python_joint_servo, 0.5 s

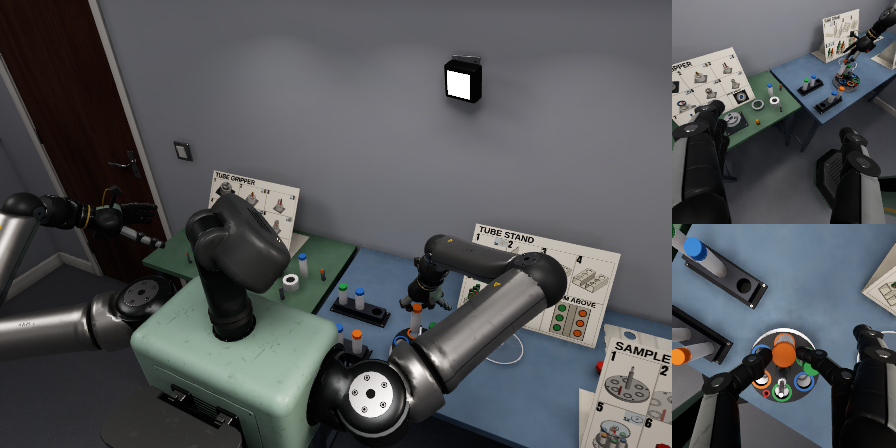R joints 110 36 -126 101 -46 3 -153, 607 -158 167, 27 20 -94, 62 -79 1, 24, tips 0 -22 145, 23 83 143, 0 20 146, -23 90 139. L joints 97 132 -63 120 -66 47 157, 318 501 453, 70 -46 -54, -58 -81 -6, 126, tips 0 76 145, 23 -74 147, 0 -74 147, -23 -74 147. Torso joints 833. Base. Camera -285 -368 1092, 73 38 -57, 44 -90 -4
right.servo_j([1.927, 0.628, -2.196, 1.769, -0.811, 0.047, -2.674])
right.gripper.move(0.024)
right.move_thumb(0.000, -0.022, 0.145)
right.move_index(0.023, 0.083, 0.143)
right.move_middle(0.000, 0.020, 0.146)
right.move_ring(-0.023, 0.090, 0.139)
left.servo_j([1.684, 2.298, -1.097, 2.100, -1.151, 0.818, 2.734])
left.gripper.move(0.126)
left.move_thumb(0.000, 0.076, 0.145)
left.move_index(0.023, -0.074, 0.147)
left.move_middle(0.000, -0.074, 0.147)
left.move_ring(-0.023, -0.074, 0.147)
torso.move(0.833)
base.move(0.000, 0.000, 0.000)

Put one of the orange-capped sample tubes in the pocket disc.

right.servo_j([1.854, 0.626, -2.216, 1.766, -0.757, -0.026, -2.693])
right.gripper.move(0.010)
right.move_thumb(0.000, -0.017, 0.143)
right.move_index(0.023, 0.082, 0.143)
right.move_middle(0.000, 0.013, 0.144)
right.move_ring(-0.023, 0.092, 0.138)
